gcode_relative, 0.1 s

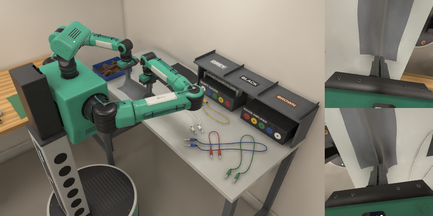R 486 -21 916, -1 1 -100, 100 -5 -1, 2. L 481 185 916, 0 -1 -100, -100 3 0, 2. Base. Camera -333 -1076 1891, 51 58 -64, 75 -66 0

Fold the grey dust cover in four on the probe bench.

T1 G91 G1 X-7.7 Y0.1 Z7.8 A0.0 B0.0 C0.0 S0.0
T2 G91 G1 X-7.6 Y0.6 Z7.5 A0.0 B0.0 C0.0 S0.0
